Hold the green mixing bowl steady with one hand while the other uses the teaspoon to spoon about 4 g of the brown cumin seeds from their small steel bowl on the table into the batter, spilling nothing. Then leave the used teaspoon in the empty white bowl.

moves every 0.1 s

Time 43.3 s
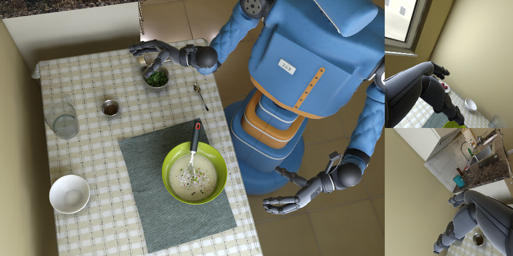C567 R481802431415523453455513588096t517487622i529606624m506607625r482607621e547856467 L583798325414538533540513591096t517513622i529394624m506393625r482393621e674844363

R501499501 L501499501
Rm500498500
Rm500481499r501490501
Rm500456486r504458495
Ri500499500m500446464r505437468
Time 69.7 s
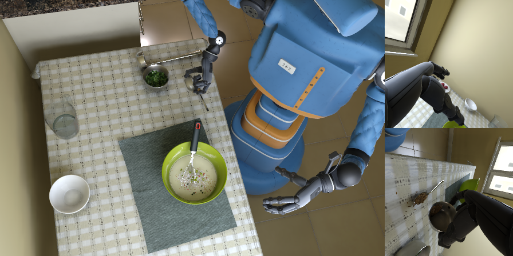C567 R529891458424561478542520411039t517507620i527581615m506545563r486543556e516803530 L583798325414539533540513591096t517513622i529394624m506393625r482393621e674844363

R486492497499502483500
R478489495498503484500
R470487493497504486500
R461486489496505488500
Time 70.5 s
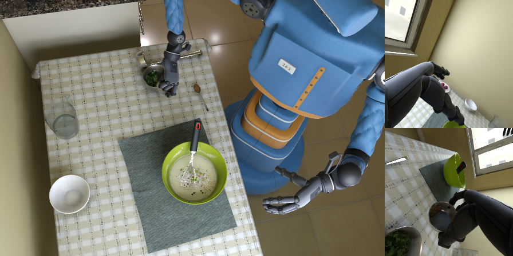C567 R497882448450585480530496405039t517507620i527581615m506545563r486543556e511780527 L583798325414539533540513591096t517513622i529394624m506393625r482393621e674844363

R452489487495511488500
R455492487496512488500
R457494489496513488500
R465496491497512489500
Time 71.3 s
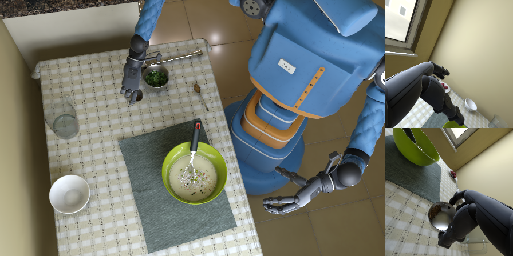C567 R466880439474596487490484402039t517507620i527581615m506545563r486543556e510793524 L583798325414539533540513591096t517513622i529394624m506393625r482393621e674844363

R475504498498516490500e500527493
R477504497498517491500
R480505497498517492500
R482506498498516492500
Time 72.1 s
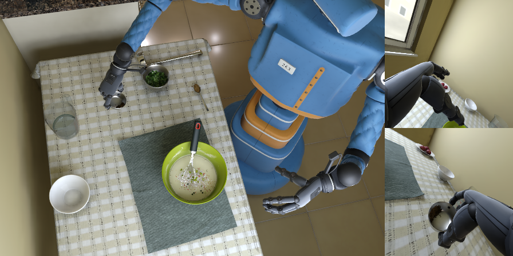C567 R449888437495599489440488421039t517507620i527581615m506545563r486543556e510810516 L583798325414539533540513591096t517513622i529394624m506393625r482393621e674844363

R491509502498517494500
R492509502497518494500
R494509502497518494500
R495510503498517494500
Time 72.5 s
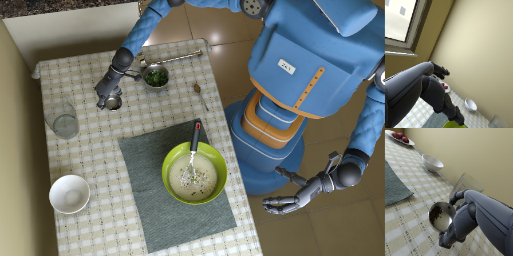C567 R446893437501599486420493440039t516508620i527581615m506545563r486543556e511815513 L583798325414539533540513591096t517513622i529394624m506393625r482393621e674844363

R496510504498517495500
R497511503497517495500
R497513504497516496500
R499516504498514496500
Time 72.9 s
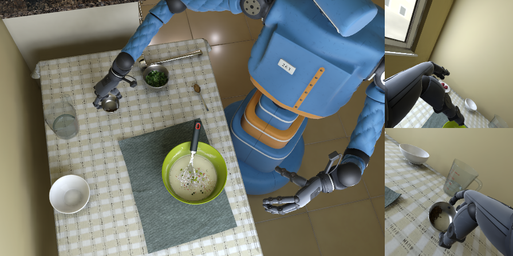C567 R444898438505598482409497459039t516508620i527581615m506545563r486543556e512821510 L583798325414539533540513591096t517513622i529394624m506393625r482393621e674844363

R500517503498511497500t503511500
R501517501499507499500
R501515501500503500500
R501511500
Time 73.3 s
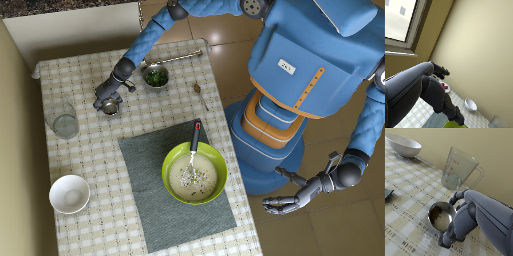C567 R444907439506598480405500470039t517507620i527581615m506545563r486543556e515827507 L583798325414539533540513591096t517513622i529394624m506393625r482393621e674844363

R501506500
R501502500
hold
hold
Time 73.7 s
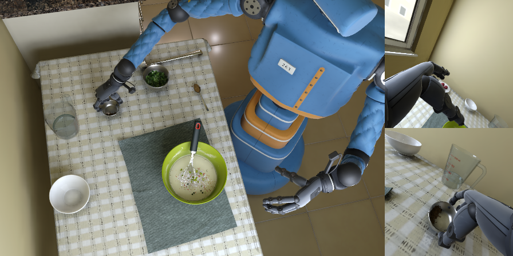C567 R444909439506598480405499470039t517507620i527581615m506545563r486543556e515828505 L583798325414539533540513591096t517513622i529394624m506393625r482393621e674844363

hold
hold
hold
hold
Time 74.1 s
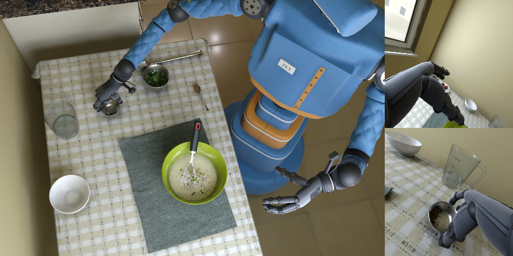C567 R444909439506598480405499470039t517507620i527581615m506545563r486543556e515828505 L583798325414539533540513591096t517513622i529394624m506393625r482393621e674844363

hold
hold
hold
Rt501506500i500495500
Rt500501500i500499500
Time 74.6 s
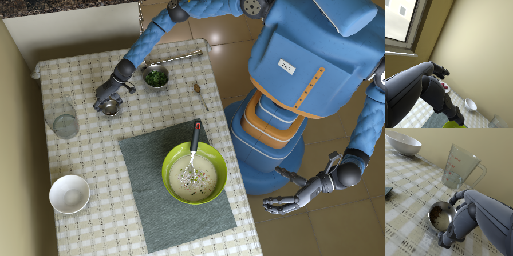C567 R444909439506598480405499470040t517507620i527582616m506545563r486543556e515828505 L583798325414539533540513591096t517513622i529394624m506393625r482393621e674844363

Rt500499501i500501501
Rt500500502i500501502
Rt500498504i500502504
Ri500502505
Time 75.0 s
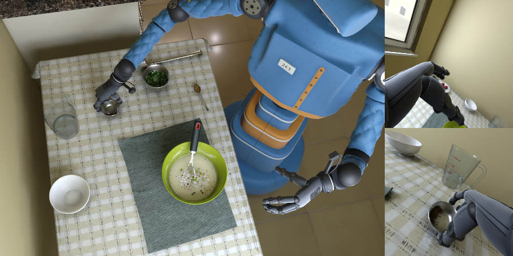C567 R444909439506598480405499470043t517505623i527584619m506545563r486543556e515828505 L583798325414539533540513591096t517513622i529394624m506393625r482393621e674844363

Rt500493502i500509507m500499504r500499503
Rt500492500i501511505m500498507r500498506
Rm500498507r500497507
Ri500504500m500500506r500499506
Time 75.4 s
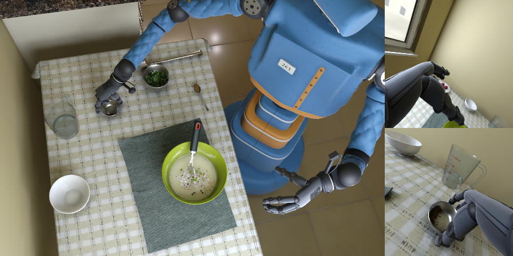C567 R444909439506598480405499470056t517497624i528596625m506543571r487540563e515828505 L583798325414539533540513591096t517513622i529394624m506393625r482393621e674844363

Rm500501505r500500504
Rt500499500r500500503
hold
hold
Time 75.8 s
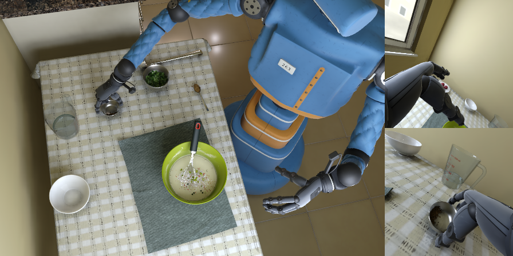C567 R444909439506598480405499470058t516496624i528597625m506544574r487540566e515828505 L583798325414539533540513591096t517513622i529394624m506393625r482393621e674844363

R501499501m500500501
hold
R502496500
R502489500
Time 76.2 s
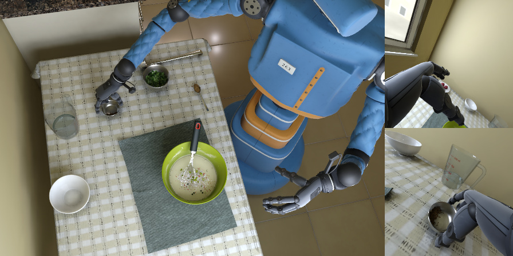C567 R444908439506598480405500470058t516496624i528597625m506544575r487540567e515828505 L583799325414539533540513591096t517513622i529394624m506393625r482393621e674844363

R501481500
R501474501
R502474501
R501478500
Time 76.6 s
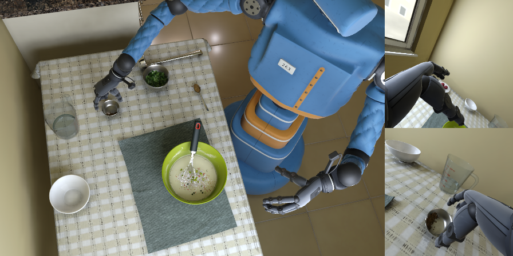C567 R444898439505598480405499470058t516496624i528597625m506544575r487540567e513823510 L583798325414539533540513591096t517513622i529394624m506393625r482393621e674844363

R501486500
R502493500
hold
hold
R504497501500498500500t501502500i500497500 Lt500498501i500502501m500502500r500502500
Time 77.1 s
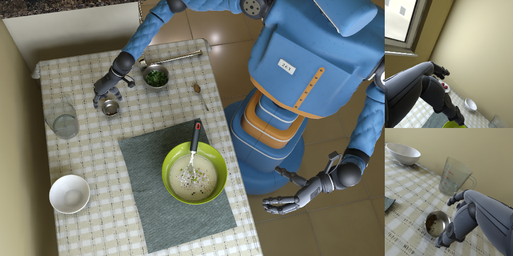C567 R444896439506598480405499470058t516496624i528597625m506544575r487540567e513821511 L583798325414539533540513591096t517513622i529394624m506393625r482393621e674844363

R507495500500495499500t500507499i499491497 Lt500493502i499507501m500508500r501508500
R512493500500491498500t500510495i499487490 Lt500489501i499511501m500512500r501512500
R517490499500488498500t500512489i499486485 Lt500489501i499512500m500512500r501512500
R521489500501485498500t500513485i499489488 Lt500488500i499511500m500512500r501512500
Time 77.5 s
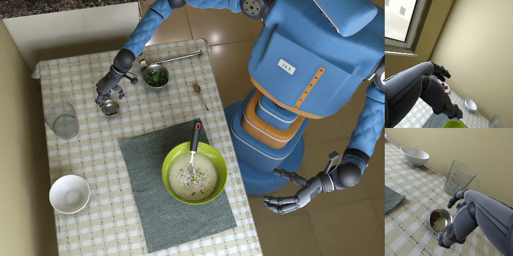C567 R447894439509598481408501461042t517505621i527583618m506544575r487540567e512817514 L583798325414539533540513591083t517503624i528404625m506403625r483403621e674844363

R524489500501482498500t500511489i499489494 Lt500489500i499512500m500512500r501512500
R525489499501481497500t500510495i499490499 Lt500489500i499512500m500512500r501512500
R524490499501481497500t500510499i499490500 Lt500498500i500501500m500501500r500505500
R525492499500481497500t500510499i499495500 Lt500489500i500505500m500502500r500504500
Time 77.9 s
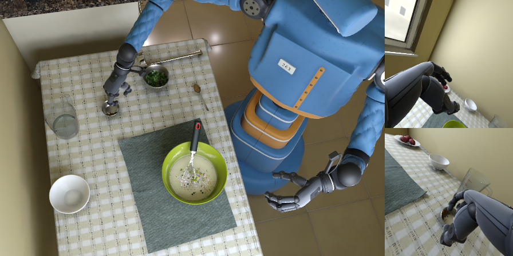C567 R457890439517598487422505438020t517520608i526569609m506544575r487540567e511810518 L583798325414539533540513591055t517490624i527419625m506418625r484418621e674844363

R525493499500481498500t500501499i500499499 Lt500497500i500503500m500504500
R525494499500481498500t501499499i500497499m500500498r500500499 Lt500497500
R525495499500481498500t500498500i500499500m500501500r500501500 Lt500495499i500504499r500501500
R525497500501481498500t500503500m500500501r500500501 Lt501484498i499509499m500504499
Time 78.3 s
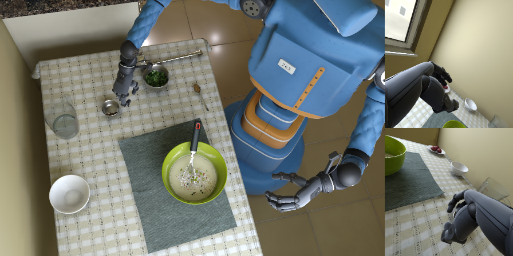C567 R468888439523597493443507418014t517524607i526565608m506544574r487540566e511807520 L583798325414539533540513591048t517486624i526422625m506421625r485421621e674844363

R525497500501481499500t500504500m500500501r500500501 Lt500501500i500499500m500501500
R525498500500481499500t500501500i500499500 Lm500499500
R525500500500481498500t500503499i499496499m500500498r500500498
R525501499500481498500t500499500i500499500m500500499r500500499 Lt500503500
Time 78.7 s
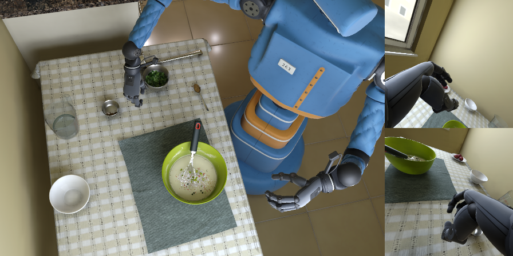C567 R480888440526596502472509404010t517527607i525563608m506544575r487540567e512808520 L583798325414539533540513591046t517484624i526422625m506422624r485421621e674844363

R524501499500481499500t500503499i500498499m500500499r500500499
R525501500500481500500t500501501i500502501m500500501r500500501
R525502500499481500500e500505496
R525503500499481499500 L501502502499501500500
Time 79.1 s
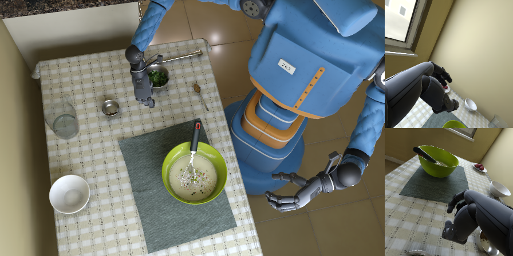C567 R491890440525596509501509400009t517528608i525563609m506544575r487540567e512810519 L583798325414539533540513591047t517485624i526422625m506421624r485421621e674844363

R525503500500481499500i500501500 L499508505498503499500
R525505501500481500500 L498515508496505499500
R524504501499482500500 L497521511494507498500
R525504500499482500500 L495527514492509497500
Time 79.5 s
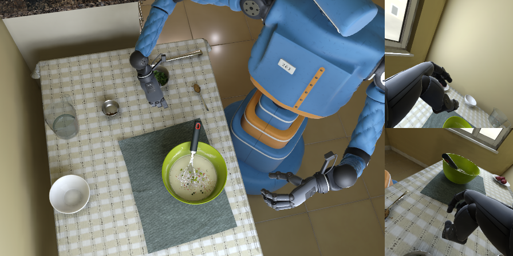C567 R499892441523596514527508404009t517528608i526564609m506544575r487540567e512814518 L582804328416542536546516587047t517485624i526422625m506421624r485421621e676846365

R525505500499481500500 L494530515492511497500
R525505501499481500500 L493532516492512497500
R525505501499481500500 L493533516491511497500
R525505500499481500500 L494533517491511498500
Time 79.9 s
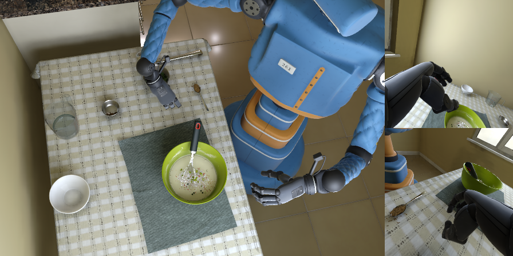C567 R510894441518597519553507415009t517528608i526564609m506544575r487540567e513818515 L579818335425551543560524576047t517485624i526422625m506421624r485421621e679849368

R525505500499481500500 L494533518492511498500
R525505501499482501500 L493533517492511497500
R525505501499482501500 L493533517491512497500
R524505501499481501500 L493534518491512498500
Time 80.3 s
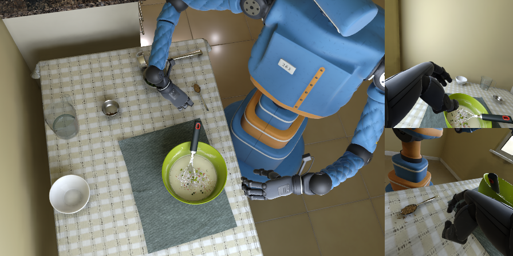C567 R520898442511597521575506434009t517528608i526564609m506544575r487540567e514822512 L575834342436560548573530561047t517485624i526422625m506421624r485421621e681851370

R524505501498481501500 L493534518492511498500
R525504501498481500500 L493534518492511498500
R525504502499481500500 L493533518492511498500
R524504501499482501500 L493533518492512498500
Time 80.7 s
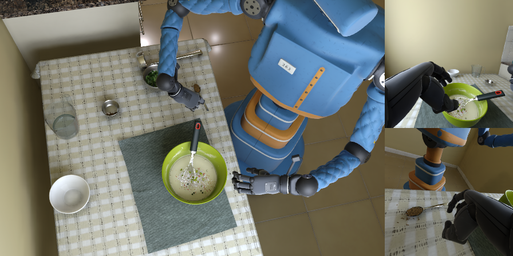C567 R531900443503598521592505461009t517528608i526564609m506544575r487540567e515826509 L571852351448569550585534541047t517485624i526422625m506421624r485421621e679852372

R524503501498482501500 L493533518492512498500
R524502501498481501500 L493534518491511498500
R523502501498482501500 L493533518491511499500
R521502501499484501500 L494529517493510499500
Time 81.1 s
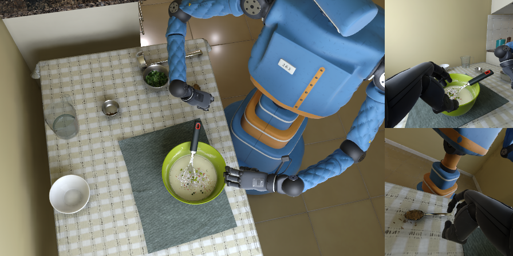C567 R540902443497598519599506485009t517528608i526564609m506544575r487540567e517830505 L568865358458576549591535523047t517485624i526422625m506421624r485421621e675853374

R518501502499486500500 L495524514494509498500e492496496
R513500501499490500500 L497518510495507499500e495495494
R509499501499494500500 L499511506497504499500
R505499501500497500500 L500504504
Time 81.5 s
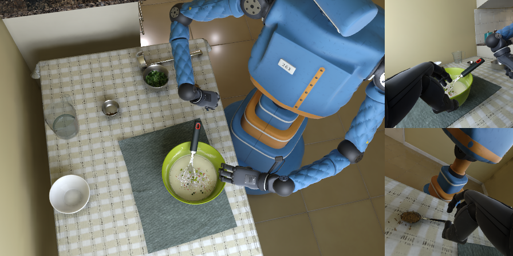C567 R547903444493599516600506504009t517528608i526564609m506544575r487540567e518833503 L566876363466581547594534508047t517485624i526422625m506421624r485421621e673852373

R502499501
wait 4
L502498500
hold
L502498501
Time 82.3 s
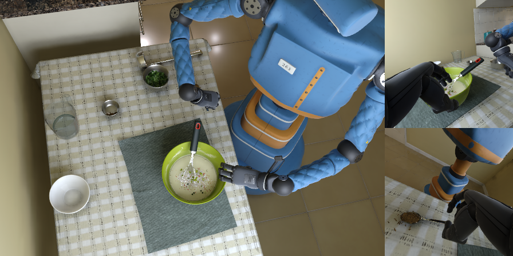C567 R547903444493598516600506505009t517528608i526564609m506544575r487540567e518833503 L566876363466581547594534508047t517485624i526422625m506421624r485421621e673852373

L502498501
hold
L501499500
R501501500 L500501500
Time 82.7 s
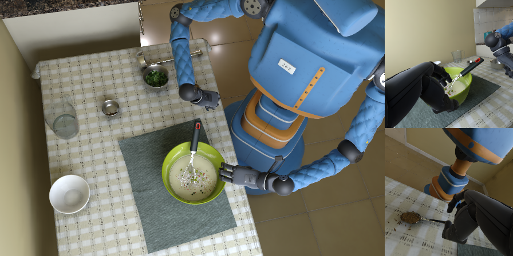C567 R547903444493598516600506505009t517528608i526564609m506544575r487540567e518833503 L566877363467581547594534508047t517485624i526422625m506421624r485421621e673852373

R501503500 L499503500
R502506500 L498506501
R502509500 L497510501
R501512500 L496514500
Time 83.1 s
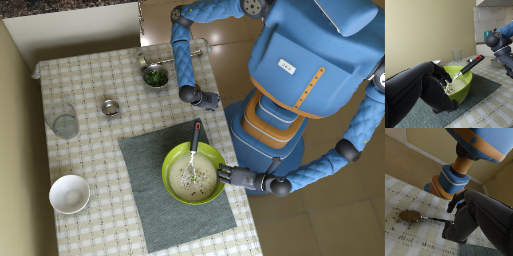C567 R547907444494598516600506505009t517528608i526564609m506544575r487540567e519834502 L564881363467581547594534508047t517485624i526422625m506421624r485421621e671852374

R500513500 L495516500
R501512501 L495514500
R501510501 L496512500
R501507500 L497507500
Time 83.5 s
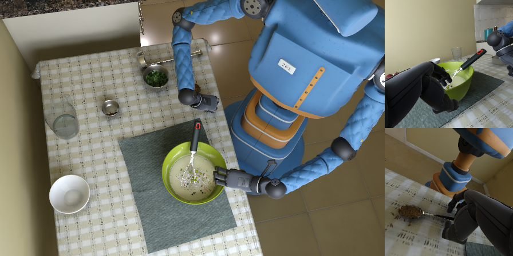C567 R547913444493598516600506505009t517528608i526564609m506544575r487540567e520837501 L562887363467581548594534508047t517485624i526422625m506421624r485421621e668852375

R501504500 L499504500
L500501500
hold
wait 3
Rt500501500i500498500 Lt500498500i500501500m500501500r500502500
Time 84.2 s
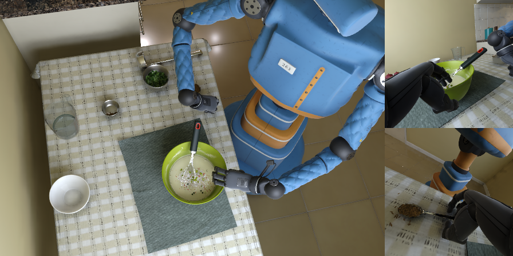C567 R547913444493598516600506505009t517528608i526564609m506544575r487540567e521837501 L561888363466581547594534508047t517485624i526422625m506421624r485421621e667852376

Rt500505500i500495500 Lt500495500i500505500m500505500r500505500
Lt500495500r500505500
Ri500495500 Lt500495500i500505500m500505500r500505500
Rt500502500i500495500 Lt500496500i500505500m500505500r500505500
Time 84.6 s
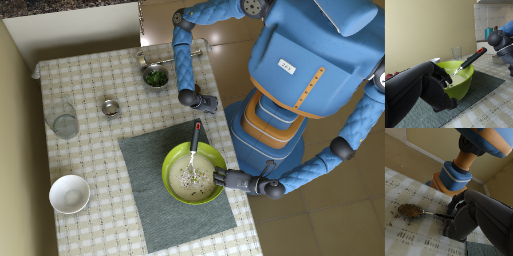C567 R547913444493598516600506505003t517533608i525560609m506544575r487540567e521837501 L561888363466581547594534508038t517481624i526426625m506426624r485426621e667852376

Rt500502500i500495500 Lt500496500i500504500m500505500r500505500
Rt500503500i500495500 Lt500496500i500505500m500505500r500505500
Rt500504500i500495500 Lt500496500i500504500m500505500r500505500
Rt500504500 Lt500496500i500505500m500505500r500505500
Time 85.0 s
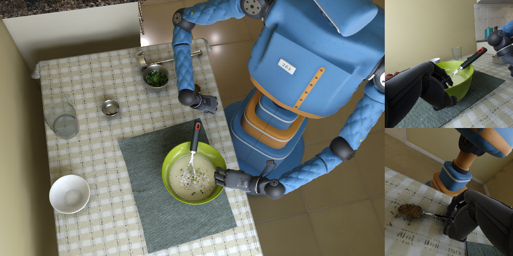C567 R547913444493598516600506505000t517535608i525554609m506544575r487540567e521837501 L561888363467581547594534508027t517476624i525432625m506432624r486432621e667852376

Rt500501498i500498498 Lt500495500i500505500m500505500r500505500
Rt501503497i500496497m500500497r500500497 Li500505500m500505500r500505500
Ri500497497 Lt500495500i500505500m500505500r500505500
Rt501505498i500497498m500500497r500500497 Lt500495500i500505500m500505500r500505500
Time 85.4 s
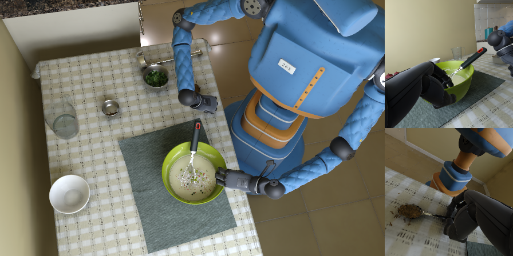C567 R547913444493598516600506505000t517535608i524552608m506544573r487540564e521837501 L561888363467581547594534508015t517470624i525439625m506439625r486439621e667852376

Ri500497499m500500497r500500497 Lt500495500i500505500m500505500r500506500
Lt500495500i500505500m500505500r500506500
Rm500500497r500500497 Lt499495500i500505500m500505500r501506500
Lt500495500i499505500m500505500
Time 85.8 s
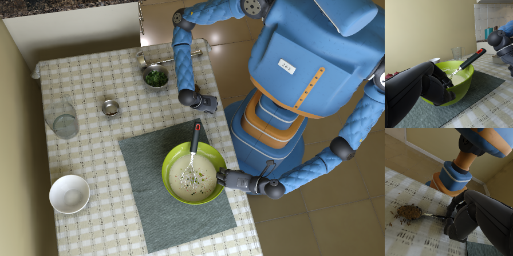C567 R547913444493598516600506505000t517536608i524552609m506544569r487540561e521837501 L561888363466581547594534508003t517465624i524445625m506446625r487446622e667852376

Rm500500497r500501498 Lt500497498i500501499m500500499r500502499
Lt501493497i500502498m500500499r500503499
hold
Rm500500498r500501498 Li500502500m500501500r500503499
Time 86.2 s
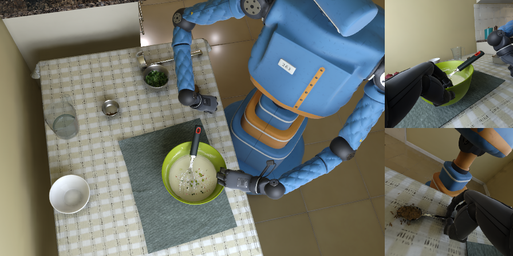C567 R547913444493598516600506505000t517536608i524552609m506544567r487541559e521837501 L561888363467581547594534508000t517464623i524447624m506447624r487446622e667852376

Li500502500r500504498
hold
hold
Lr500503499
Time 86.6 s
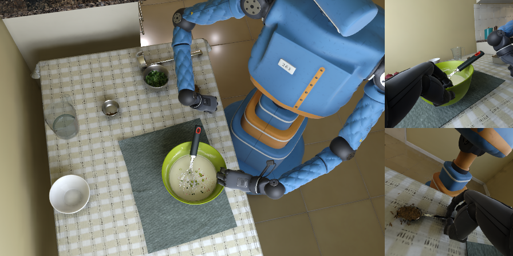C567 R547913444493598516600506505000t517536608i524552609m506544565r487542558e521837501 L561888363467581547594534508000t517464623i524447624m506447624r487446622e666852376

hold
hold
hold
Lm500501499
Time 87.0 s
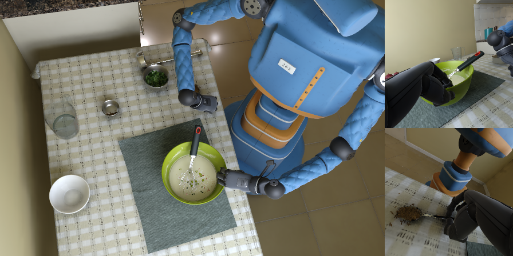C567 R547913444493598516600506505000t517536608i524552609m506544565r487542558e521837501 L561888363467581547594534508000t517464623i524447624m506447624r487446622e667852376

hold
hold
Lt500494499
hold
